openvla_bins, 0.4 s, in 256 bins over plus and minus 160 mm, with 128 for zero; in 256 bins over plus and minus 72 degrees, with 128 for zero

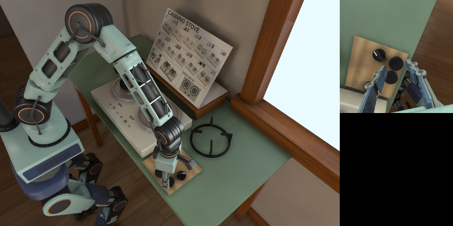R -4 236 904, -1 66 75, -29 72 -64, 56. Base. Camera 895, 1 -66 -75

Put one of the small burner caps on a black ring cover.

128 138 138 128 128 128 103 128 128 128
